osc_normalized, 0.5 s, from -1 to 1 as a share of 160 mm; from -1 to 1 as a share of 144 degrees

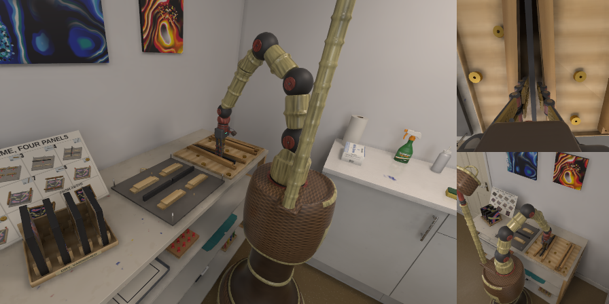R 490 -169 896, 0 0 -100, -2 -100 0, 19. Base. Camera -107 872 1515, 41 -79 -45, -86 -50 10

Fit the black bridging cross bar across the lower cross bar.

[-0.001, -0.001, -0.001, 0.000, 0.000, 0.000, 1.00, 0.000, 0.000, 0.000]
